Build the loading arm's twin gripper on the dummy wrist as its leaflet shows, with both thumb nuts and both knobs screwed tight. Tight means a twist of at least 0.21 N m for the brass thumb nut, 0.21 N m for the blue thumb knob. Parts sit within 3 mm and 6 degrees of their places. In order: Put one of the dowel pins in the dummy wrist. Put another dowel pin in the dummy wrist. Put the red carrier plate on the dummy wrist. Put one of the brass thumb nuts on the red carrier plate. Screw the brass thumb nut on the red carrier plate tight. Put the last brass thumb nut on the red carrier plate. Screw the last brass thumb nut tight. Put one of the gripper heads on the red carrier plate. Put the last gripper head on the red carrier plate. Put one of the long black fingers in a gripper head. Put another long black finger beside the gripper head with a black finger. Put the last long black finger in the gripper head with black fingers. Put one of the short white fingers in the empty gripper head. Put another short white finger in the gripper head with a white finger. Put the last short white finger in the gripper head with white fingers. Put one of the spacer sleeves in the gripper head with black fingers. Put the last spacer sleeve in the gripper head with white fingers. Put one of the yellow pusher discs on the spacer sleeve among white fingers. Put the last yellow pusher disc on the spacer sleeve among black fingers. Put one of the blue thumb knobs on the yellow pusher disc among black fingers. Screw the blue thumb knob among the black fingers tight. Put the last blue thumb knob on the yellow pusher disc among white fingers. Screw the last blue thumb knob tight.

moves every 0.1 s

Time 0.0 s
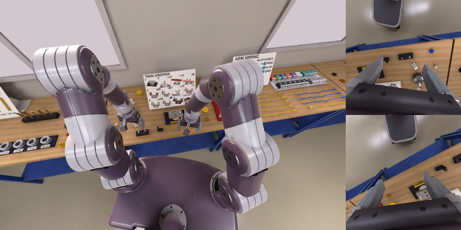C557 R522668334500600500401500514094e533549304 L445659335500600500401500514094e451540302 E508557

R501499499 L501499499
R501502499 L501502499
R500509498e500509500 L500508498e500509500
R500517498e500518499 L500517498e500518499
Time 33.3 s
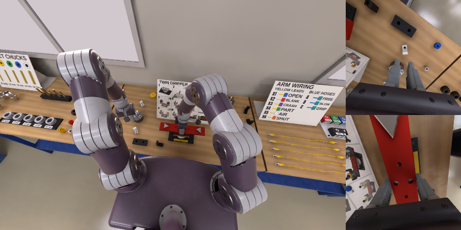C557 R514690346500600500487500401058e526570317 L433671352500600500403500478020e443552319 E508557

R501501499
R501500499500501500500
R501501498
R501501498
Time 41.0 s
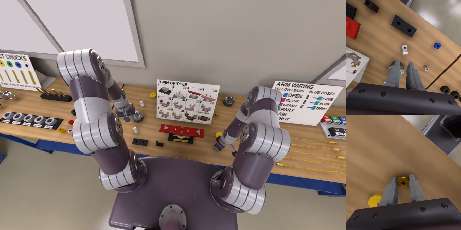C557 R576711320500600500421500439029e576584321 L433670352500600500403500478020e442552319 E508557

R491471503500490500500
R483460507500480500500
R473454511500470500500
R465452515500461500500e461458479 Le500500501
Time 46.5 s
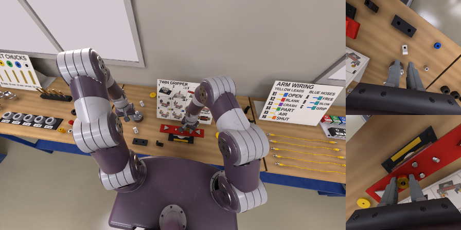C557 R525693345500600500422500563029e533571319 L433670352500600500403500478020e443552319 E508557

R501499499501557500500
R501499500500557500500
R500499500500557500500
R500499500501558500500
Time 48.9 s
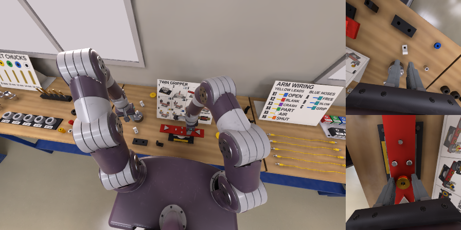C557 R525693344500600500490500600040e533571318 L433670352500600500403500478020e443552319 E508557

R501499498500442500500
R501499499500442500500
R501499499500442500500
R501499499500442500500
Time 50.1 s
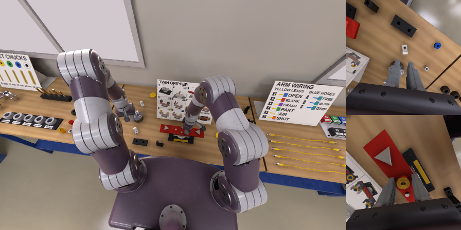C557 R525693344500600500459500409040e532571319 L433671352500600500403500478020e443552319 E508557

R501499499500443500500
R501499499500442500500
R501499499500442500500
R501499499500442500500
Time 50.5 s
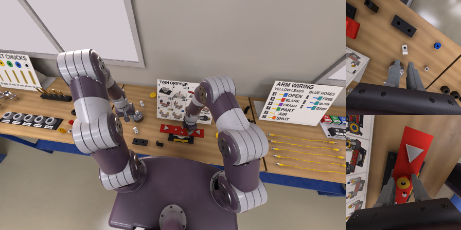C557 R525693344500600500543500410040e532571319 L433671352500600500403500478020e443552319 E508557

R501500499500444500500
R500500499500450500500
R500499499500459501460
R501499499501476501500
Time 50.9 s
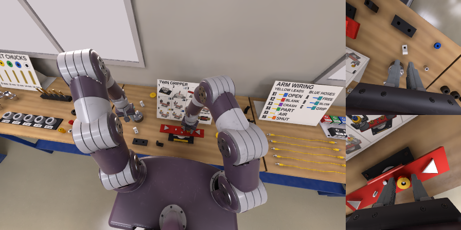C557 R525693344500600499593499463029e533572319 L433671352500600500403500478020e443552319 E508557

R501499500501492500500
hold
hold
hold
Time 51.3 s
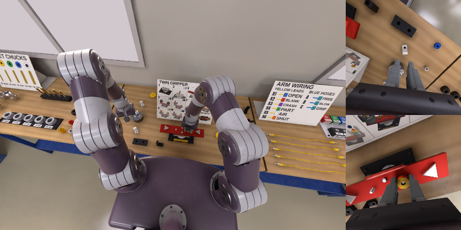C557 R525693344500600500595500470029e533571319 L433671352500600500403500478020e443552319 E508557

R501499500500517500500
R501499499500535500500
R501499500501547500500
R501499500500555500500
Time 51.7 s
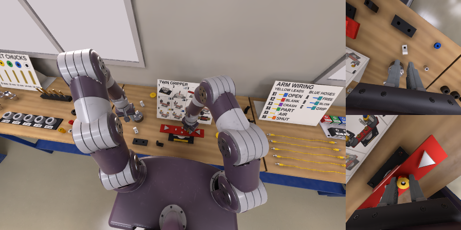C557 R525693344500600500566500425029e533571319 L433671352500600500403500478020e443552319 E508557

R501499499500557500500
R501500499501558500500
R501499499500558500500
R501499499500558500500
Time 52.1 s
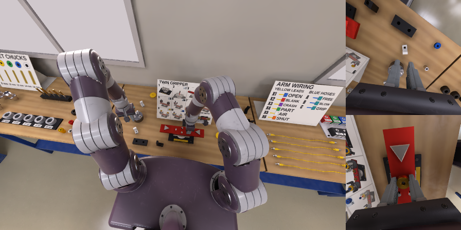C557 R525693344500600500485500401029e533572319 L433671352500600500403500478020e443552319 E508557

R501499498501558500500
R500500498501558500500
R500500498500557500500
R500500498500558500500
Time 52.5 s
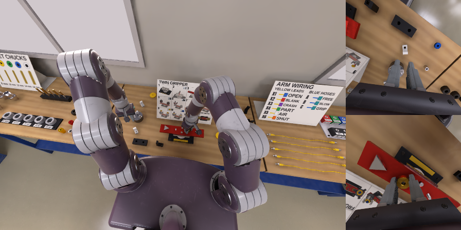C557 R525694344500600500415500447029e532572318 L433671352500600500403500478020e443552319 E508557

R500500498500559500500
R500500498500558500500
R500500498500558500500
R500500498500559500500
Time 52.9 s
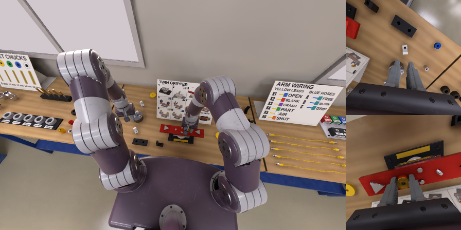C557 R525694344500600500405500531029e532572318 L433671352500600500403500478020e443552319 E508557

R500500498500558500500
R500500498500558500500
R499499498500558500500
R499499499500558500500
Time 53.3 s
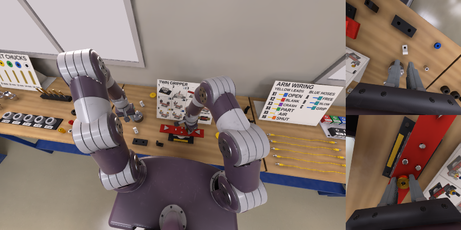C557 R525694344500600500463500593029e532572318 L433671352500600500403500478020e442552319 E508557

R499499499500558500500
R499499499500557500500
R499499499500558500500
R499499499500557500500
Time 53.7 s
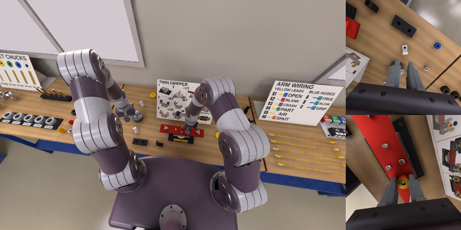C557 R525694344500600500547500588029e532572318 L433671352500600500403500478020e443552319 E508557

R499499499500551500500
R500499499500542500500
R500499500500524500500
hold
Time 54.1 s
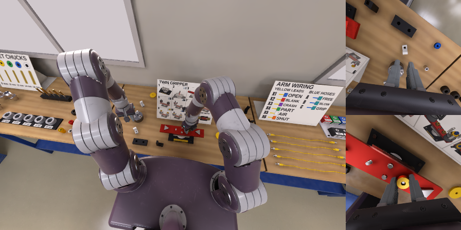C557 R525694344500600500583500555029e533572318 L433671352500600500403500478020e443552319 E508557

hold
R500499500501500500500
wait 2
R500499500500500500515
R500499500500500500511
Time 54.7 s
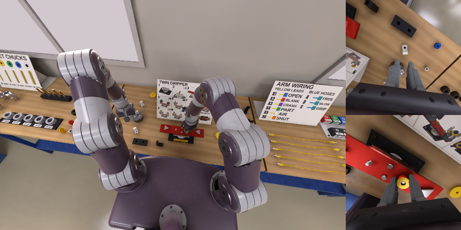C557 R525694344500600500584500554037e533572318 L433671352500600500403500478020e443552319 E508557

hold
hold
R501499498501496500500
R501499498501482500500
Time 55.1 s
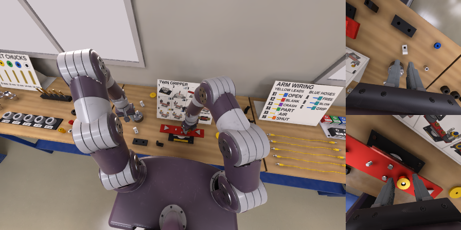C557 R525694344500600500583500556044e533572318 L433671352500600500403500478020e443552319 E508557

R501500499500467500506
R500500499500454500500
R501499499500445500500
R501499499500442500500
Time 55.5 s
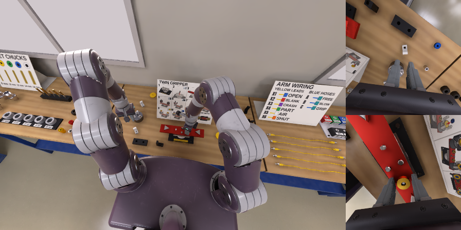C557 R525694344500600501532499595040e533572318 L433671352500600500403500478020e443552319 E508557

R501499499500443500500
R501499499500442500500
R501499498499442500500
R501499498499442500500
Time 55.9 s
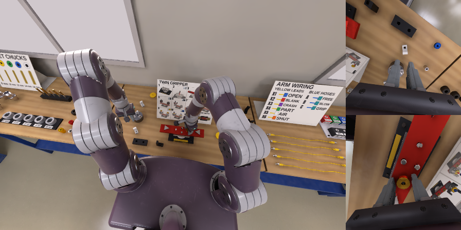C557 R525694344500600500449500586040e533572318 L433671352500600500403500478020e443552319 E508557

R501499499500442500500
R501499499500442500500
R500500499500442500500
R500500499500442500500
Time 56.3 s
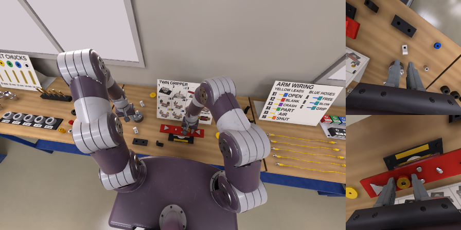C557 R525694344500600500401500516040e533572318 L433671352500600500403500478020e443552319 E508557

R501499499500442500500
R501499499500443500500
R501499499500442500500
R501499499500442500500
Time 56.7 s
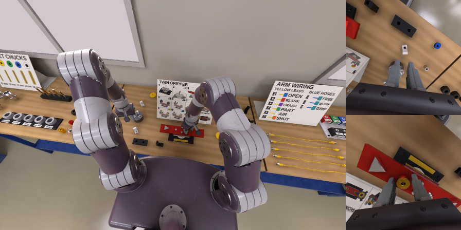C557 R525694344500600500425500434040e533572318 L433671352500600500403500478020e443552319 E508557

R501499499500443500500
R501499499500442500500
R500499499500442500500
R500499499501441500500
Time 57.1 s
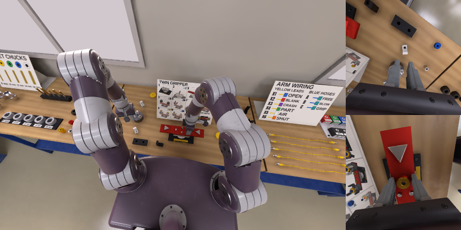C557 R525693344500600500502500400040e533572318 L433671352500600500403500478020e443552319 E508557

R501500499501443500500e499499503 Le500500499
R501500499500442500500
R501499499500443500500
R501499499500449500500
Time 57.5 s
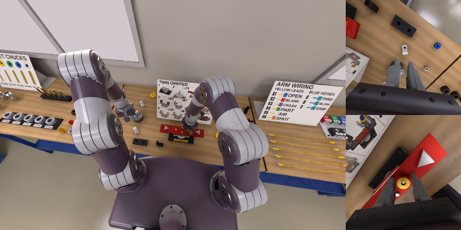C557 R525694344500600500577500436040e533572319 L433671352500600500403500478020e443552319 E508557

R501499499500459500460
R500500498500476500500
hold
hold
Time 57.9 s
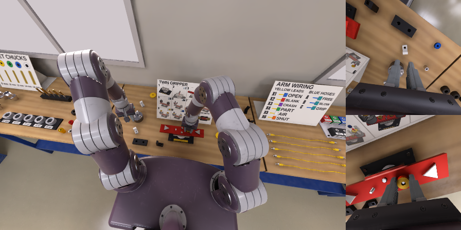C557 R525694344500600500596500471029e532572319 L433671352500600500403500478020e443552319 E508557

hold
hold
R500500499500517500500
R500500499500535500500
R500500499501549500500
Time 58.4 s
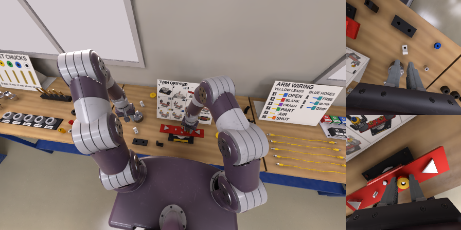C557 R525694344500600500586500449029e532572319 L433671352500600500403500478020e443552319 E508557

R500500499501556500500
R500500499500558500500
R500500499500559501500
R500500499501560501500
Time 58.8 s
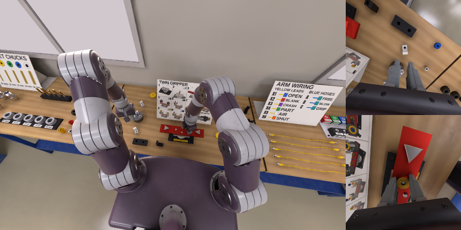C557 R525694344500600500519500402029e532572319 L433671352500600500403500478020e443552319 E508557

R500500499500559500500
R501500499500559500500
R501500499501558500500
R501500499500559500500
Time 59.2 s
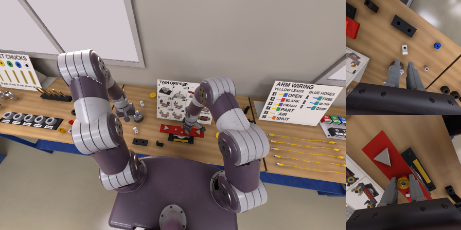C557 R525694344500600500436500423029e533572319 L433671352500600500403500478020e443552319 E508557

R501500499500558500500
R501500499501558500500
R501500499501558500500
R501500499500558500500
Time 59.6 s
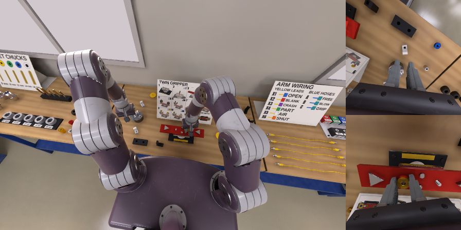C557 R525694344500600500400500499029e533572318 L433671352500600500403500478020e443552319 E508557

R501500499500558500500
R501500499500557500500
R501500499500558500500
R501500499500558500500
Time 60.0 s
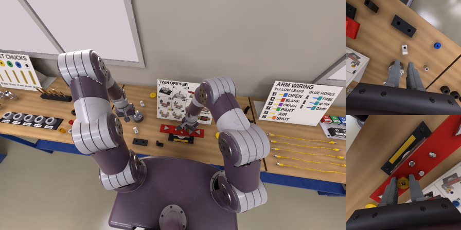C557 R525694344500600500435500576029e533572318 L433671352500600500403500478020e443552319 E508557

R501500499500558500500
R501500499500559500500
R501500499500558500500
R501500499500557500500
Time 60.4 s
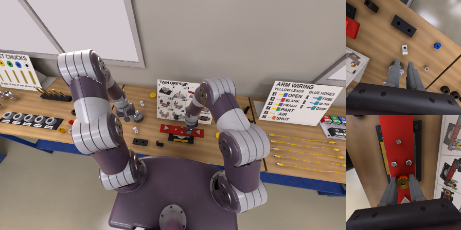C557 R525694344500600500516500599029e533572318 L433671352500600500403500478020e443552319 E508557

R501500499500557500500
R501500499500551500500
R501500498500542500500
R501500498500524500500
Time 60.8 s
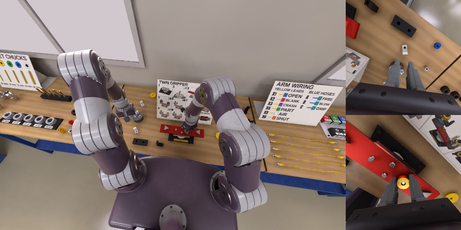C557 R525694344500600500579500561029e533572318 L433671352500600500403500478020e443552319 E508557

R501500498500508500500
hold
hold
R501500498500500500514
